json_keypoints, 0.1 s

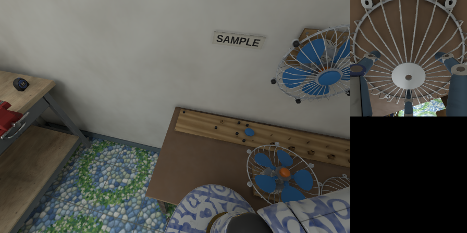R 307 -566 793, 0 0 -100, -88 -48 0, 125, tips 0 -74 147, 60 35 146, -59 34 146. Base. Camera 14 168 1548, 61 14 -78, 23 -97 0
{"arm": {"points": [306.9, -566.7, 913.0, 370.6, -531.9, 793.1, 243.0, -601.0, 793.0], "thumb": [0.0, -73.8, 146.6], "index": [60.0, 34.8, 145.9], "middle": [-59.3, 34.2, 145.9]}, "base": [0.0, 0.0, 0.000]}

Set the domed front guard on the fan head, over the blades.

{"arm": {"points": [307.0, -566.9, 911.6, 351.0, -542.6, 791.6, 262.5, -590.4, 791.6], "thumb": [0.0, -58.6, 148.7], "index": [37.8, 21.6, 147.2], "middle": [-36.3, 21.1, 147.2]}, "base": [0.0, 0.1, 0.000]}
